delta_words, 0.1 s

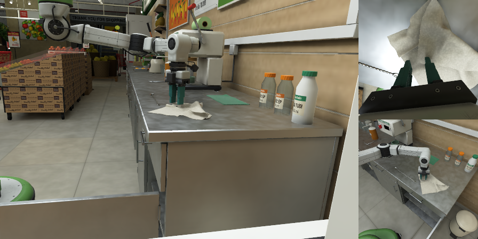R -4 187 1057, 0 100 1, 73 0 -69, 33. Camera 1075, 1 24 97, 100 -4 0

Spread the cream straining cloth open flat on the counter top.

R right 1 down 6 tipaway 0
